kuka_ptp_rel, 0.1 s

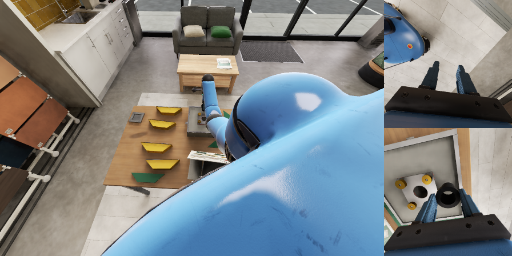R joints 38 38 61 0 -98 96, 529 -568 127, 0 0 -100, 72 -69 0, 51. L joints 88 -6 106 0 -99 -110, 91 531 34, 0 0 -100, 38 93 0, 40. Torso joints 758. Base. Camera 83 -47 854, 41 -36 -84, -66 -75 0

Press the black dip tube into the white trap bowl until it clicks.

R: PTP_REL {A1 0.00, A2 -0.08, A3 0.77, A4 0.00, A5 -0.70, A6 0.00}
R: GRIP(41.8)
